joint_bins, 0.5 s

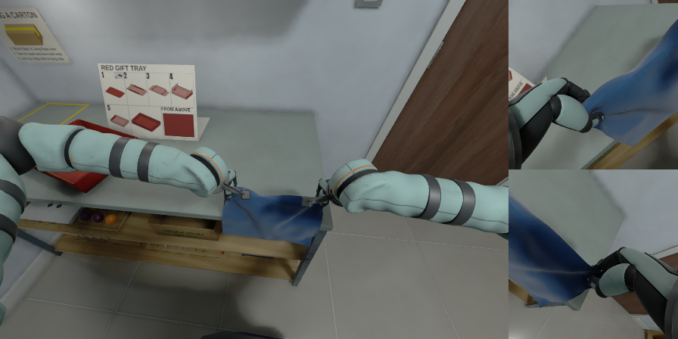R joints 75 55 -67 123 80 -104 117, 478 -114 873, -9 0 -100, 100 0 -9, 0, tips 15 48 98, 19 62 109, 3 49 106. L joints 93 61 -89 124 77 -85 119, 480 131 873, -9 0 -100, -100 -1 9, 0, tips 14 -36 102, 19 -47 105, 4 -46 104. Torso joints 195. Base. Head 8 36. Camera 177 12 1314, 68 11 -73, 14 -99 -3

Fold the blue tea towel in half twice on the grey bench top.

124 115 130 87 127 149 91 0 128 128 128 128 128 128 128 128 128 120 113 129 86 134 148 93 0 128 128 128 128 128 128 128 128 128 128 128 128 128 128 128
